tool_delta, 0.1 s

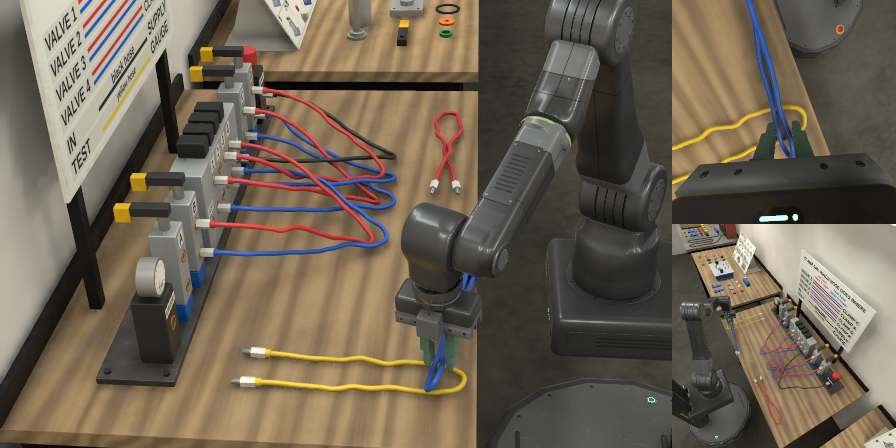R 101 981 1150, 4 100 8, 91 0 -42, 22. Base. Camera 1025, -3 54 84, 100 5 0

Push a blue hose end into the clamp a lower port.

R521494474500502497505 B500500500
